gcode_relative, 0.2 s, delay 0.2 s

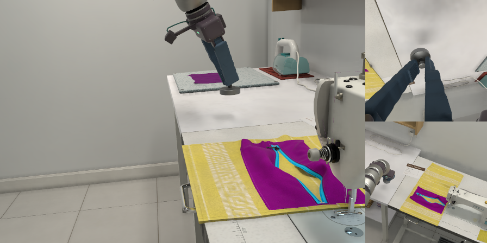R 714 -411 111, 39 -15 -91, 59 80 12, 19. Camera -78 -930 288, 72 63 -30, 64 -76 -7

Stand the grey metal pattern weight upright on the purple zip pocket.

G91 G1 X-15.3 Y-21.1 Z2.0 A0.0 B0.1 C-1.3 S0.0
